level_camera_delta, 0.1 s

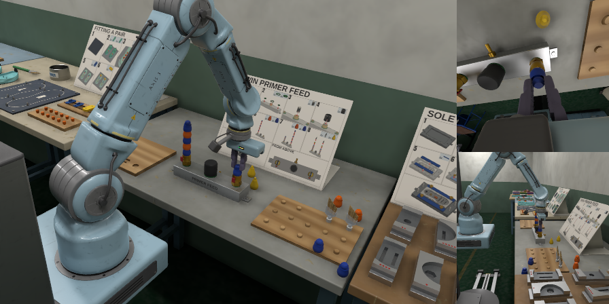R 60 555 966, -1 100 0, 84 1 -54, 17. Base. Camera 662, 3 47 88, 100 -7 0

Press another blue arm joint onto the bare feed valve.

R500500500500500500491 B500500500
